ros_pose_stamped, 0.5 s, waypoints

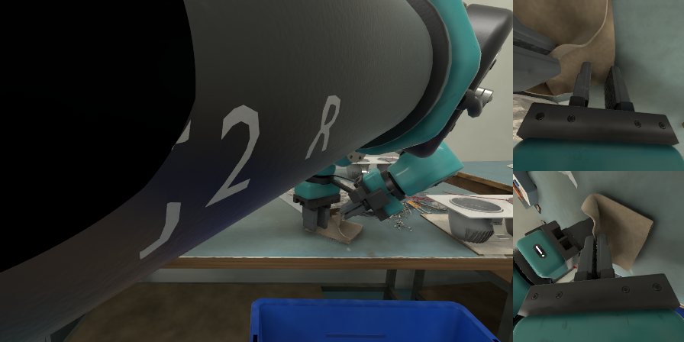R 812 -159 51, -11 76 -64, 9 -63 -77, 2. L 784 -95 16, 0 0 -100, -87 50 0, 22. Camera 223 -285 277, 82 52 -23, 53 -85 1
right_pose: {position: {x: 0.8120, y: -0.1594, z: 0.0509}, orientation: {x: -0.903, y: -0.065, z: 0.029, w: 0.423}}
right_gripper: {position: 0.0025}
left_pose: {position: {x: 0.7840, y: -0.0954, z: 0.0164}, orientation: {x: 0.502, y: -0.865, z: -0.001, w: 0.001}}
left_gripper: {position: 0.0220}

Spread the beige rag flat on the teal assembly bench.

right_pose: {position: {x: 0.8121, y: -0.1593, z: 0.0510}, orientation: {x: -0.905, y: -0.069, z: 0.030, w: 0.420}}
right_gripper: {position: 0.0000}
left_pose: {position: {x: 0.7861, y: -0.0988, z: 0.0164}, orientation: {x: 0.506, y: -0.863, z: -0.001, w: 0.001}}
left_gripper: {position: 0.0134}
